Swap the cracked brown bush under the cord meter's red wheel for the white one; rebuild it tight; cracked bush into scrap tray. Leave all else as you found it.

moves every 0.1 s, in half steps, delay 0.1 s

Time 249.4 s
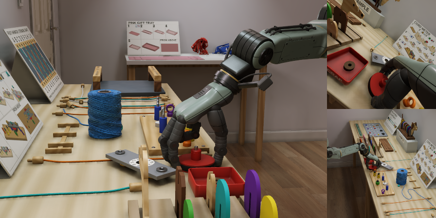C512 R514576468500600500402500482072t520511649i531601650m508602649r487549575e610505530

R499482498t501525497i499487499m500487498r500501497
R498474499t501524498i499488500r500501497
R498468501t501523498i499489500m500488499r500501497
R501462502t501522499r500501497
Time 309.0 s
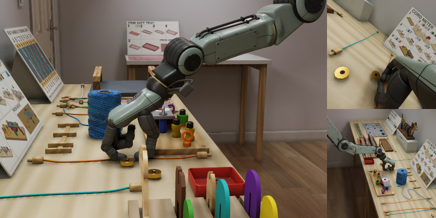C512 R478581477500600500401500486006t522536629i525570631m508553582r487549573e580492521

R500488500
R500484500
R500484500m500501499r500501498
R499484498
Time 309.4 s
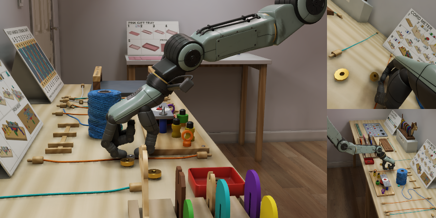C512 R478578477500600500401500487006t522537629i525570631m508553579r487550571e581493521

R498484499
R500484500
R502484501
hold
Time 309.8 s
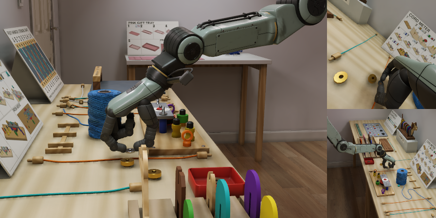C512 R478574477500600500401500486006t522537629i525570631m508554578r487551569e582494522

R500498500
hold
hold
R501490502
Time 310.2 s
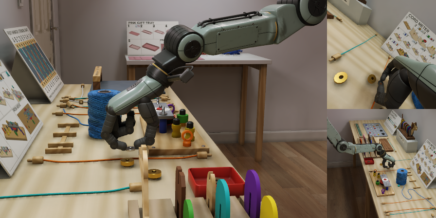C512 R478574477500600500401500486006t522537629i525570631m508554578r487551569e582494522

R501478504
R504472505
R504466505
R502460508
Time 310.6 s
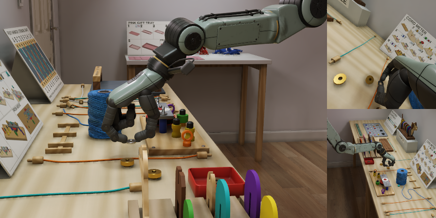C512 R478569478500600500401500486006t522537629i525570631m508554578r487551569e584495523

R503456510
R506450513
R507450519
R511464532
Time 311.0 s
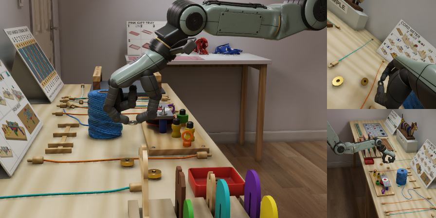C512 R479558481499600500401499486006t522537629i525570631m508554578r487551569e587497525

R512478544
R513488554
R515494562502502499500
R517496562
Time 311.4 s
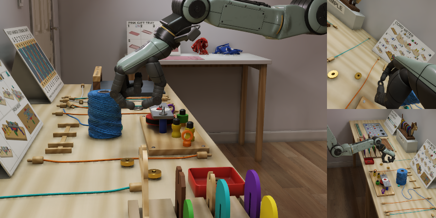C512 R482554491499600500401499487006t522537629i525570631m508554578r487551569e591500530

R517496560500502500500
R517498562
R517498562
R517498562
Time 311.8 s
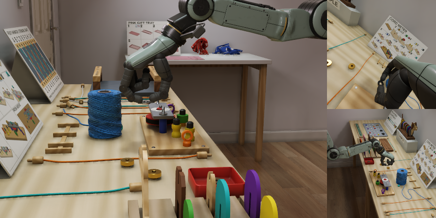C512 R486553505499600500401499488006t522537629i525570631m508554578r487551569e598503535

R517500562502502499500
R513498561
R510498559499502498500
R506498560
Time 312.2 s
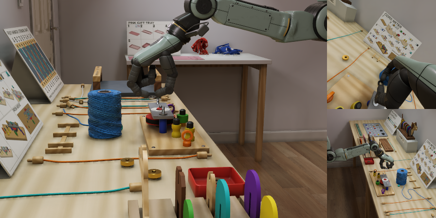C512 R489552519499600500401499489006t522537629i525570631m508554578r487551569e603505540

R507500562
R507502562
R506502560
R505500561
